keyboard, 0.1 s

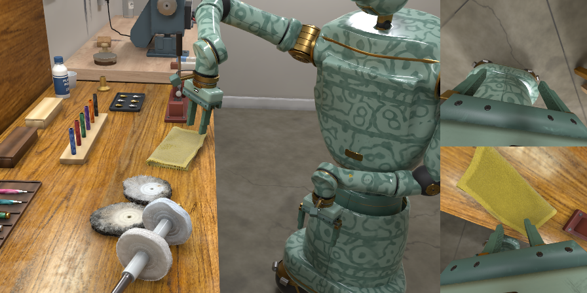R -40 479 1076, -14 99 3, -65 -11 76, 44. L 350 847 1099, 0 100 0, -73 0 69, 110. Camera 1343, 2 45 89, 100 -5 0

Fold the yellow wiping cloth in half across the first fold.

R> a3 f1 w9 k1 e4 l1
